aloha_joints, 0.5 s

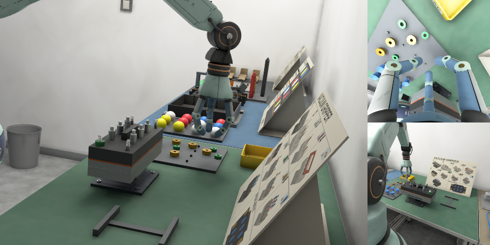R joints -14 46 71 -2 57 100, 579 148 98, -2 -1 -100, 9 -100 0, 30, tips 0 -23 146, 20 12 146, -20 12 146. Torso joints 275. Base. Camera 529 -1017 401, -2 97 -24, 99 4 10
[-0.245, 0.794, 1.245, -0.041, 0.993, 1.745, 0.21, 0.000, -0.023, 0.146, 0.020, 0.012, 0.146, -0.020, 0.012, 0.146, 0.275, 0.000, 0.000, 0.000]

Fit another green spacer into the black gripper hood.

[-0.284, 0.980, 1.017, -0.043, 1.022, 1.800, 0.22, 0.000, -0.022, 0.146, 0.020, 0.012, 0.146, -0.020, 0.012, 0.146, 0.275, 0.000, 0.000, 0.000]
